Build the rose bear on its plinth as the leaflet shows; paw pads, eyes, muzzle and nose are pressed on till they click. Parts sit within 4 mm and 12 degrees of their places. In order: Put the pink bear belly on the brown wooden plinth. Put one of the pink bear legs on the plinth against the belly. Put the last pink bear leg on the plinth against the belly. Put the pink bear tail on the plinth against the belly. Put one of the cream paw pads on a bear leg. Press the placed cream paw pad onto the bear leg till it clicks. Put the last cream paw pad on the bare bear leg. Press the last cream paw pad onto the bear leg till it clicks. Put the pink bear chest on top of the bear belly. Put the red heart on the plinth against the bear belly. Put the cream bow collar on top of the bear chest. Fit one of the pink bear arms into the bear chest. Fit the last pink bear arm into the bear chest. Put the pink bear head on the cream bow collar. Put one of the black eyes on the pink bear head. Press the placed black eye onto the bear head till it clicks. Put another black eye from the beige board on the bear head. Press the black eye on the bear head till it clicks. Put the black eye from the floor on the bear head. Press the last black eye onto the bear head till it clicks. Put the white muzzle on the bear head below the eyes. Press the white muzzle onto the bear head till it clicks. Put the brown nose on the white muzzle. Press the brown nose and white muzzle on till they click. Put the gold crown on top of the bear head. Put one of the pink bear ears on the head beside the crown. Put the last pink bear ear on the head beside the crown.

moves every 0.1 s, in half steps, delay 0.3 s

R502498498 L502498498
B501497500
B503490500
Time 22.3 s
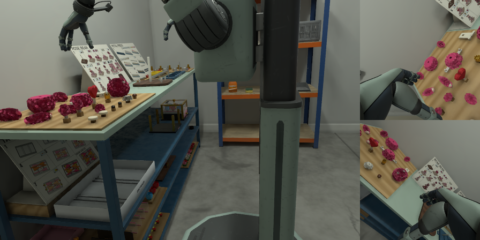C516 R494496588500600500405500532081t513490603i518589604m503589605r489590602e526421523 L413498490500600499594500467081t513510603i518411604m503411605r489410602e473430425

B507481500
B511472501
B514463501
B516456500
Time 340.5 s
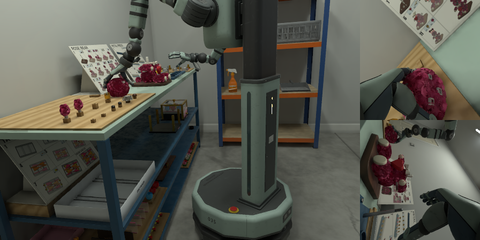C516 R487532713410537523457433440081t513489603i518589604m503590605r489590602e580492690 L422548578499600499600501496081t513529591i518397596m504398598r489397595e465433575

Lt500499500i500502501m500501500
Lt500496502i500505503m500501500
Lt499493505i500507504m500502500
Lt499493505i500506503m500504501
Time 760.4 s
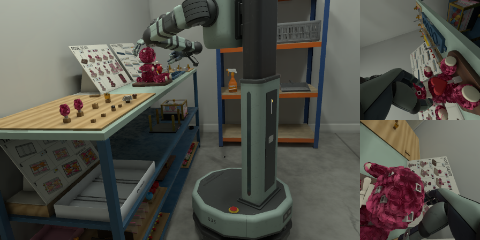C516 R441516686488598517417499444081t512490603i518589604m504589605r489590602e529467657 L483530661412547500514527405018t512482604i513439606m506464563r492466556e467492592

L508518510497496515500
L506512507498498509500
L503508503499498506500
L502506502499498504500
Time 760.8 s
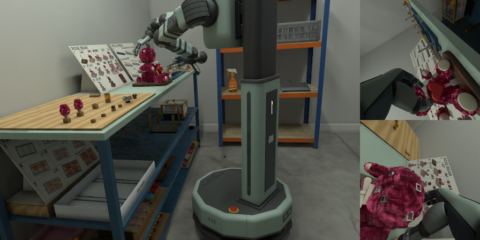C516 R441516686488598517417499444081t512490603i518589604m504589605r489590602e529466657 L486536666405530492516525405018t512482604i513439606m506464563r492466556e479494601

hold
hold
hold
hold
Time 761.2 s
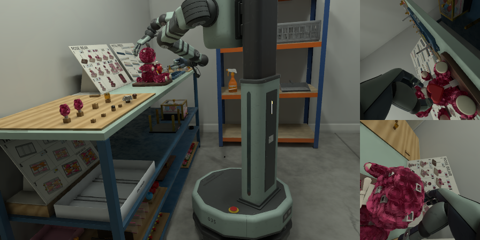C516 R441516686488598517417499444081t512490603i518589604m504589605r489590602e529466657 L486538667404525490517525405018t512482604i513439606m506464563r492466556e483496603

hold
L500498498
L497498497
hold
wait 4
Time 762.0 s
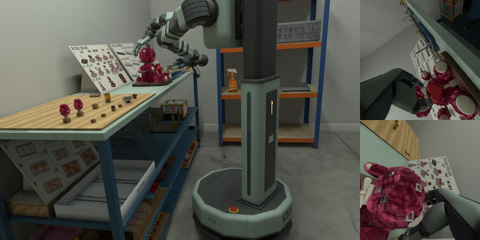C516 R441516686488598517417499444081t512490603i518589604m504589605r489590602e529466657 L486537667404526490516525405018t512482604i513439606m506464563r492466556e482495603

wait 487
L500496490501502496500
L498492482500504492500
L494486473502506489500
L492484465503508485500
L488480455504510479500
L486474446504514472500
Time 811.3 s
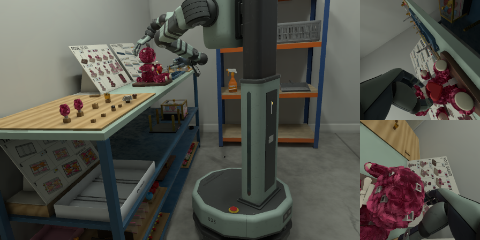C516 R441516686488598517417499444081t512490603i518589604m504589605r489590602e529466657 L486537664405530492515524404018t512482604i513439606m506464563r492466556e480495601

L487472441504514471500
L485474440504514471500
L477480444502516473500
L468486448501518475500
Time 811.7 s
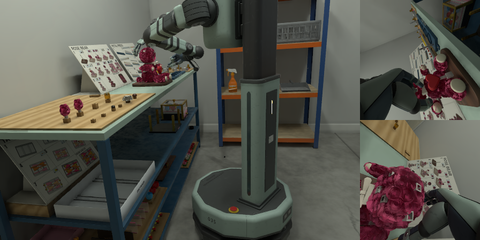C516 R441516686488598517417499444081t512490603i518589604m504589605r489590602e529466658 L483532654412547502511525404018t512482604i513439606m506464563r492466556e467492592

L453498453499520478500
L437510456498524482500
L425518459495528485500e467496352
L420522460495530485500e487510345
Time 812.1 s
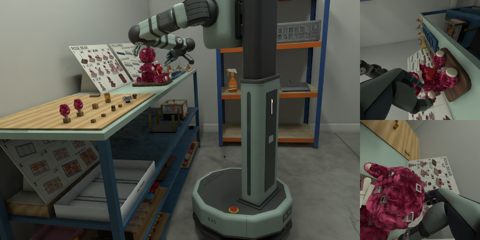C516 R441516686488598517417499444081t512490603i518589604m504589605r489590602e529466657 L478529643424564514503525403018t512482604i513439606m506464563r492466556e453489572

L419528465495528487500e498494371
L419526477494526489500e503478411
L421526497495524489500
L424530517495520489500
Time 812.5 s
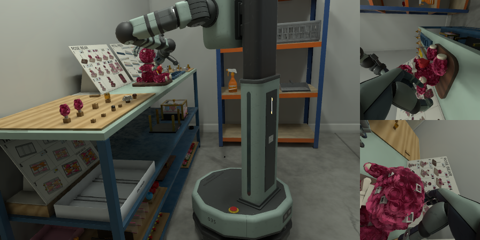C516 R440516685488598517417499444081t512490603i518589604m504589605r489590602e529467657 L461534634437573526485522404018t512482604i513439606m506464563r492466556e446488541

L425532533496518493500
L433532541496516493500
L447526538499512494500
L460518531499508496500
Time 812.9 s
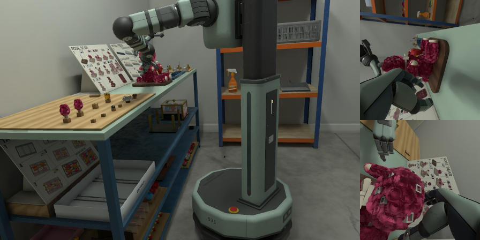C516 R441516685488598517417499444081t512490603i518589604m504589605r489590602e529466658 L443540635447578533471520406018t512482604i513439606m506464563r492466556e447484529

L472512522500506498500e501512531
L479508515500504498500e501512522
L486508509500504498500
L492504508
